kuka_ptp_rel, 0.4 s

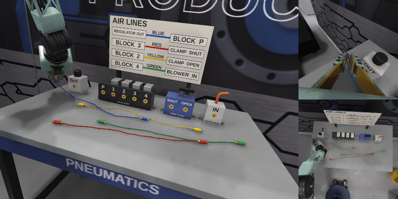R joints -8 55 102 -58 -34 26, 981 295 954, 52 55 -65, 73 -69 -1, 14. Torso joints 228. Camera 270 -383 1241, 90 20 -38, 26 -96 11

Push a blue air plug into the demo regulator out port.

PTP_REL {A1 -3.58, A2 -1.68, A3 6.00, A4 30.84, A5 1.26, A6 -14.80}
GRIP(0.0)
